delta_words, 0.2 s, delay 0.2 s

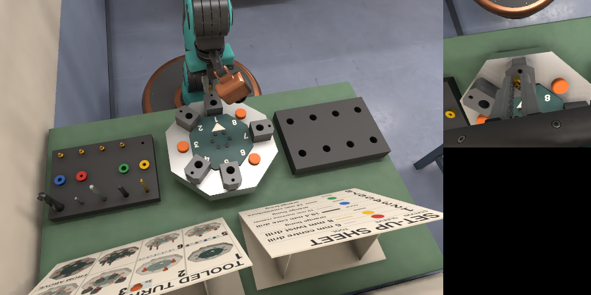R -16 623 520, -1 100 0, 95 1 30, 11. Camera 777, 2 88 47, 100 -3 0

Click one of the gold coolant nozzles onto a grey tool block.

R right 4 down 9 away 2 tipaway 0 close 11
